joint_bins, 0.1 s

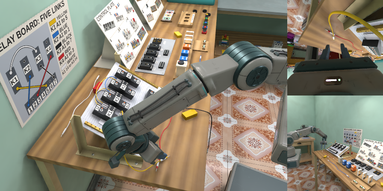R joints -45 70 1 49 -13 97 -16, 495 368 60, -26 -55 -79, 90 -44 2, 36. Torso joints 527. Base. Camera 298 831 708, 36 -68 -64, -88 -47 -1

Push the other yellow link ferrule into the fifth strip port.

128 130 128 126 128 129 127 83 128 128 128 128
